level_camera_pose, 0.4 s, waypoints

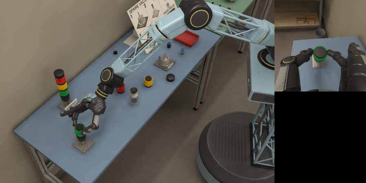R -269 1288 867, -55 65 -52, -69 -2 72, 42, tips 0 -34 175, 30 101 174, 0 31 178, -30 101 174. Camera 1441, 0 77 64, 100 0 0
R433822467445565448431498572042t500500500i500500500m500500500r500500500

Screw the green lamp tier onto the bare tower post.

R433822467437565458443498582027t500529490i500507495m500457481r500507495
